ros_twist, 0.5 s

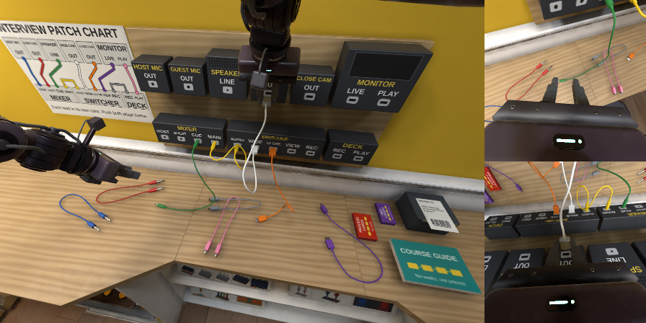R 590 -78 423, 39 -9 -92, 21 98 -1, 19. L 551 294 226, 47 -33 -82, -57 -82 0, 28. Base. Head -2 44. Camera 139 -1 658, 72 -3 -70, -4 -100 0

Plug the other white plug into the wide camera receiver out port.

right_twist: {linear: {x: 0.001, y: -0.001, z: 0.000}, angular: {x: 0.00, y: 0.00, z: 0.00}}
right_gripper: {position: 0.000}
left_twist: {linear: {x: -0.001, y: 0.000, z: 0.001}, angular: {x: 0.00, y: 0.00, z: 0.00}}
left_gripper: {position: 0.028}
cmd_vel: {linear: {x: 0.000, y: 0.000}, angular: {z: 0.000}}
head: {pan: 0.00, tilt: 0.00}
